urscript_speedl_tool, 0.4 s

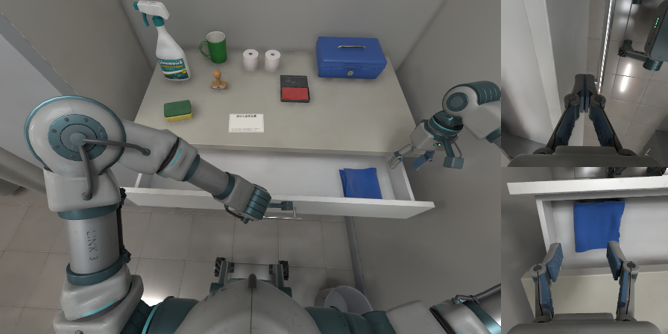R 447 541 298, -5 99 -16, -100 -4 5, 59. L 5 662 205, 1 97 24, -6 24 -97, 0. Base. Camera 1503, 0 88 47, 100 0 0

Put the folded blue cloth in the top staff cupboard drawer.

speedl(in_tool([-0.023, 0.062, 0.046, 0.17, -0.06, 0.01]), a=5) # right
rq_move(106) # right
speedl(in_tool([0.000, 0.000, 0.000, 0.00, 0.00, 0.00]), a=5) # left
rq_move(255) # left
set_base([0.000, 0.000, 0.000])
